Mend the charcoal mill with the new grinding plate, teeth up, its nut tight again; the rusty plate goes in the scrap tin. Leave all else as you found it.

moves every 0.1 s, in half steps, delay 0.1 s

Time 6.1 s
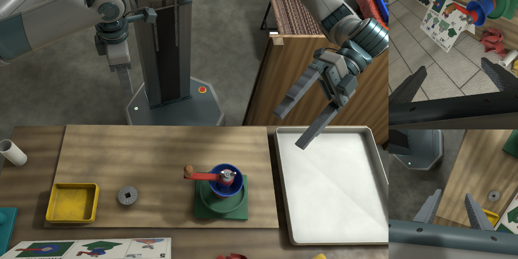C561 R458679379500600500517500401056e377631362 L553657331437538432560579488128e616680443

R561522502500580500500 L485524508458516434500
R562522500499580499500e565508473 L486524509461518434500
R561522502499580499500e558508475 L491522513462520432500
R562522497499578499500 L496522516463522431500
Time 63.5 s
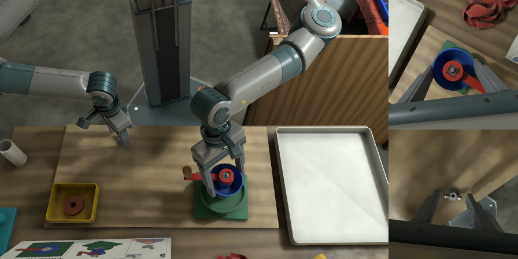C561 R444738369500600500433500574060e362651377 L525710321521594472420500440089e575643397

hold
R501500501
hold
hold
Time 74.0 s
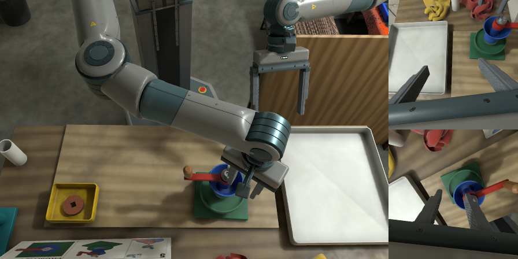C561 R532694312500600501416500555052e457630353 L559688361509581441401500485115e629635437

R462498536500478500500
R480500555500476500500
R496500564500476500500
R515500566501476501500
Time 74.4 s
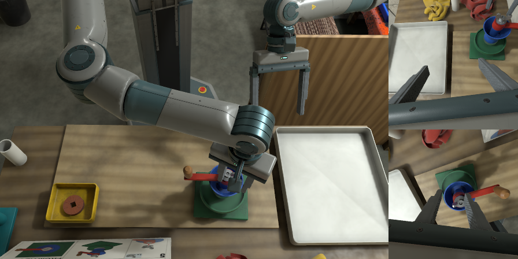C561 R527694317501600500410501544051e448631351 L559688361509581441401500485115e629635437

R534498561501478501500
R547498543501478501500
R550498522501478501500
R544498494500478500500
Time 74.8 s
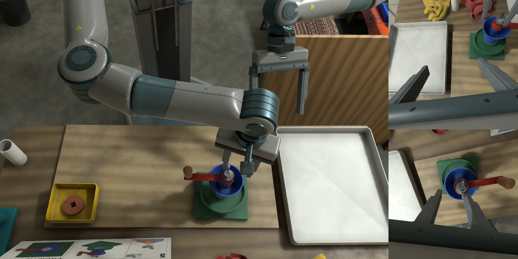C561 R532694326500600500405499531052e451631352 L559688361509580441401500485115e629635437

R536498476501478499500
R520498458500478497500
R501498449499478499500
R482498451499478499500
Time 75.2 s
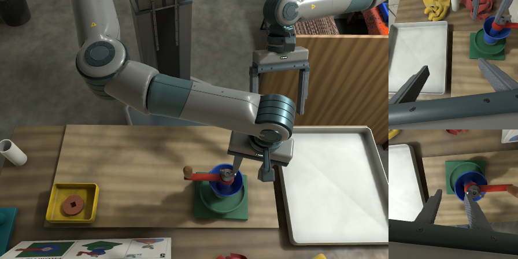C561 R537694322500600501402499521052e457630353 L559688361509581441401500485115e629635437

R466498458499478499500
R455498478499478499500
R450498501499478499500
R454498526499476501500
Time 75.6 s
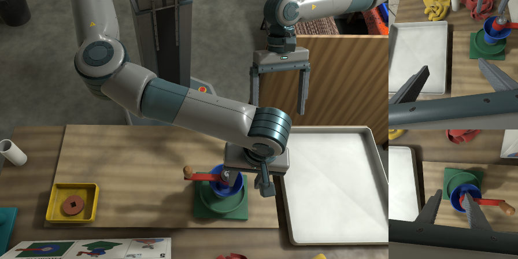C561 R533694316500600501400500509051e457630353 L559688361509581441401500485115e629635437

R461500545499476501500
R476500562500476500500
R491500568500478500500
R511498567503478500500
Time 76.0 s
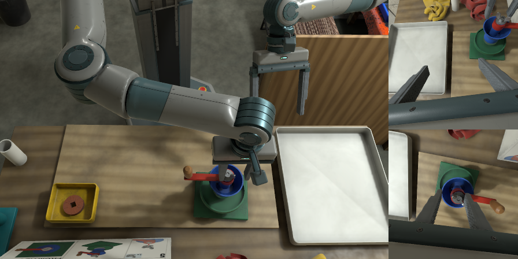C561 R527695323500600500400500494052e446631351 L559688361509581441401500485115e629635437

R528498555501478501500
R538498532501478501500
R546498509500478500500
R543498486501478499500
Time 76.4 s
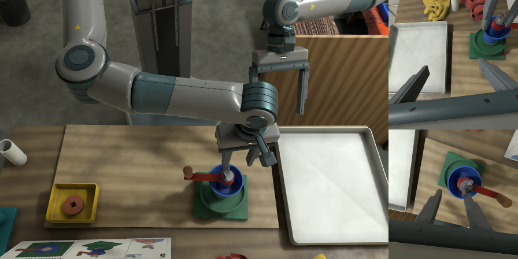C561 R532695329499600500402499482052e450631352 L559688361509581441401500485115e629635437

R535498467501478499500
R518498454501478499500
R504498449499476499500
R483500454499476499500
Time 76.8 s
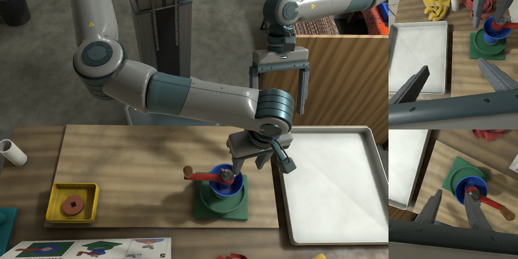C561 R537695325499600502404500472052e456630353 L559688361509580441401500485115e629635437

R466500466499476499500
R453498489499478499500
R445498509499478499500
R446498532499478499500
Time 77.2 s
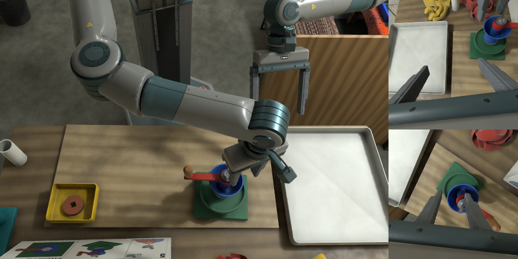C561 R533695320500600501409500459051e455630353 L559688361509581441401500485115e629635437

R451500550500478500500
R467500562500478500500
R486500566501478501500
R508498556501478501500
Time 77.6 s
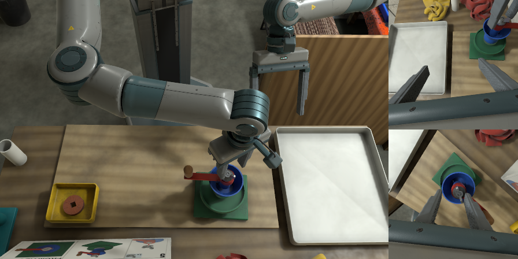C561 R526695327500600500414501449052e444631350 L559688361509581441401500485115e629635437

R527498541501478501500
R540498521500478500500
R550498502500478500500
R546498480500476500500
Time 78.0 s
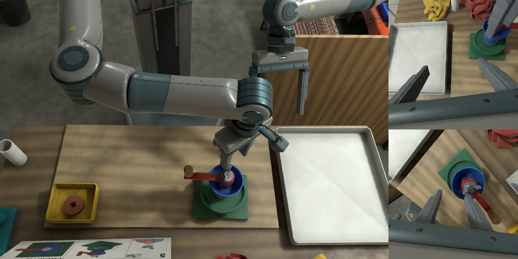C561 R529695332500600500421500438052e446631351 L559688361509581441401500485115e629635437

R537498463500476500500
R519498455499476499500
R500498453499478499500
R473498464
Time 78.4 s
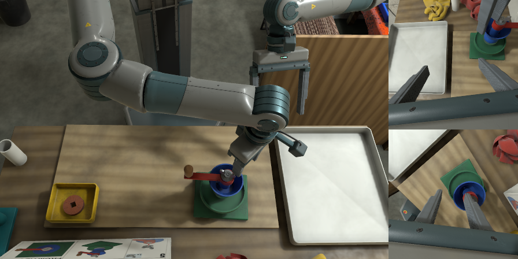C561 R535695326499600501431500428051e454630352 L559688361509581441401500485115e629635437

R455498475
R457498485
R468498490
R475502483500500500500
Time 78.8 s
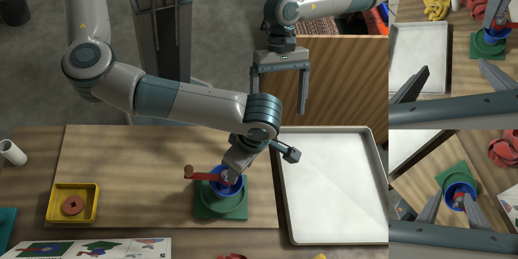C561 R530695323500600501433500425052e450630351 L559688361509581441401500485115e629635437

R475506474
R468510487
R466510510
R473506521
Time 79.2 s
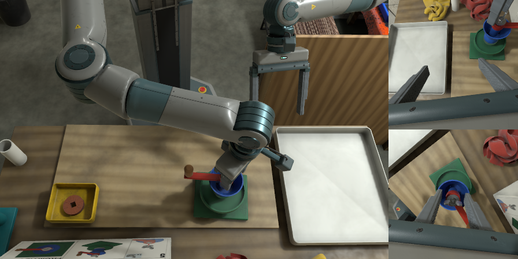C561 R527696320500600501433501425052e448630351 L559688361509581441401500485115e629635437

R484502518
hold
hold
hold
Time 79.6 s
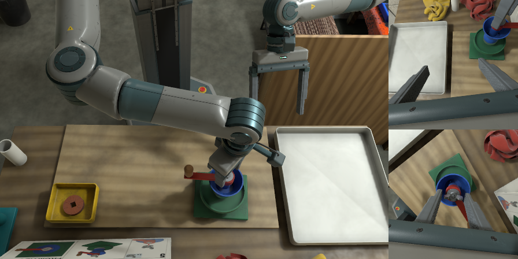C561 R524697322500600501433500425052e444631350 L559688361509580441401500485115e629635437

hold
R497498503500500500478
hold
hold
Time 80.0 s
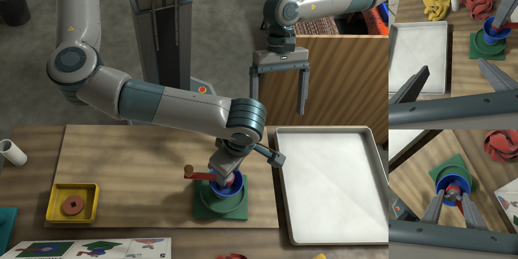C561 R524697322500600501433500425041e444631350 L559688361509581441401500485115e629635437

hold
R499496504500504500500
R500496503500514500500
R500496503500532500500
R500496503500556500500
R499498501500576500500
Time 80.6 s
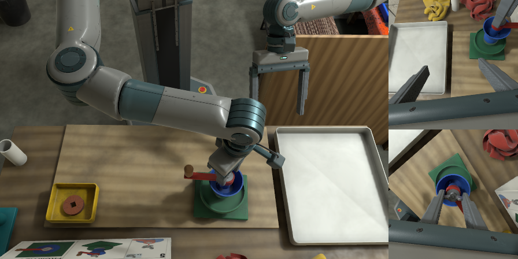C561 R524697322500600501429500430041e444631350 L559688361509581441401500485115e629635437

R497498503500588500500
R497498503500592500500
R499498504500588500500
R499498504500578500500
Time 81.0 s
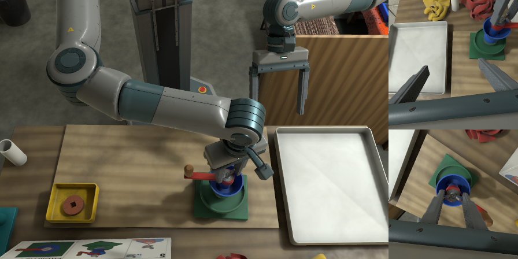C561 R524697322500600501404500473041e443632350 L559688361509581441401500485115e629635437

R500496503500566500500
R500496503500558500500
R500496503500552500500
R500496503500544500500
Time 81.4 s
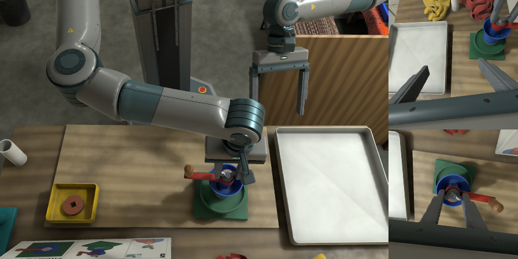C561 R524697322500600501400500506041e443633351 L559688361509581441401500485115e629635437

R500496503500532500500
R500496503500522500500
hold
hold
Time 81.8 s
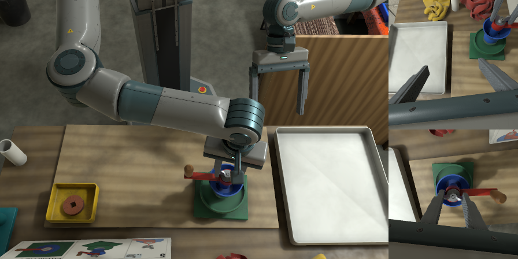C561 R524697322500600501403500526041e443633351 L559688361509581441401500485115e629635437

hold
hold
R500496503500502500534
hold
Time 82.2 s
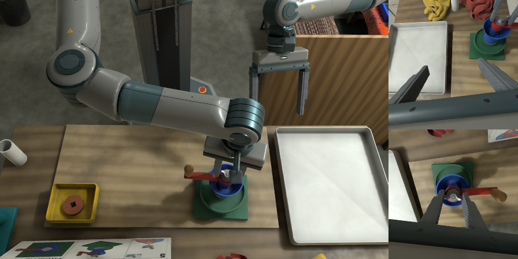C561 R524697322501600501404500528046e443633351 L559688361509581441401500485115e629635437

hold
hold
R496494502
R496482502
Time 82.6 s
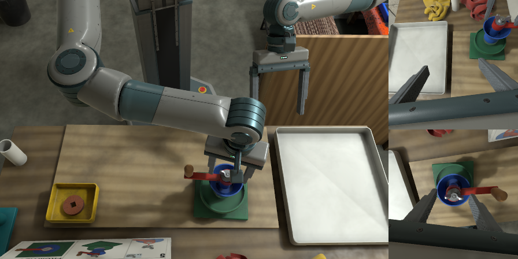C561 R524697322500600501404500528075e444633351 L559688361509581441401500485115e629635437

R494464503
R495440506
R487426518494500497500
R475420536487500491500
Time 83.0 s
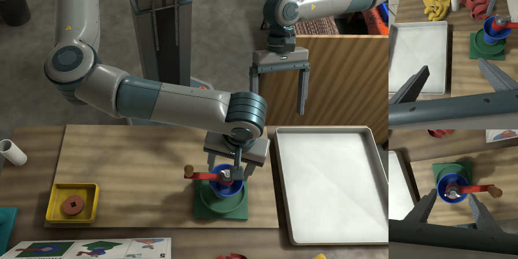C561 R524691323501600500404500528075e443630350 L559688361509581441401500485115e629635437

R457426558478500485500
R442432577472500480500
R434440589469500477500
R432444595468500476500
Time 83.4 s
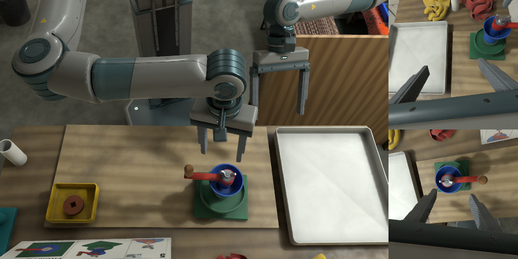C561 R518680331509599488405512528075e431625349 L559688361509581441401500485115e629635437

R438452587469500477500
R453462571475500483500
R468474549484500488500
R483486528
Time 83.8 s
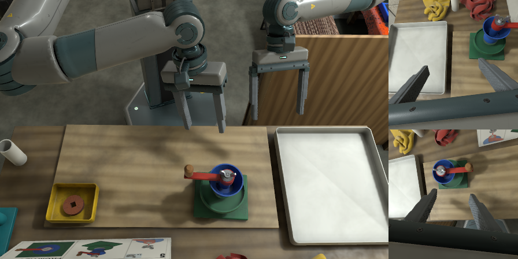C561 R508672345521593471407529524075e411623351 L559688361509580441401500485115e629635437

hold
hold
hold
hold
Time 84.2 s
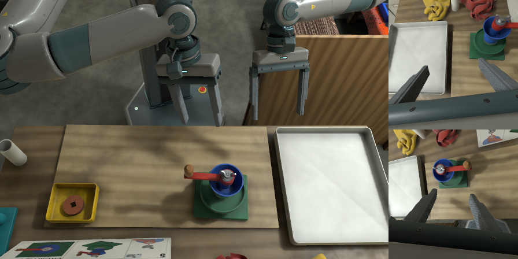C561 R507671346522593470408530524075e410623351 L559688361509581441401500485115e629635437

hold
hold
hold
hold
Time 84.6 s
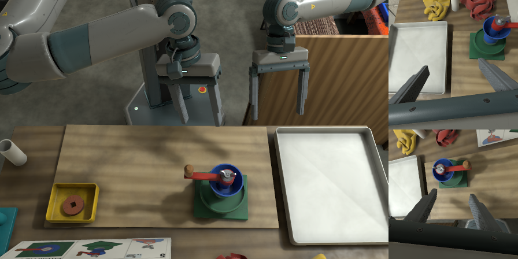C561 R507671346522593470408530524075e410623351 L559688361509581441401500485115e629635437

hold
hold
hold
hold
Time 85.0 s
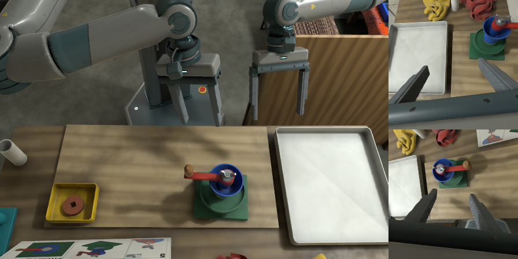C561 R507671346522593470408530524075e410623351 L559688361509581441401500485115e629635437

done
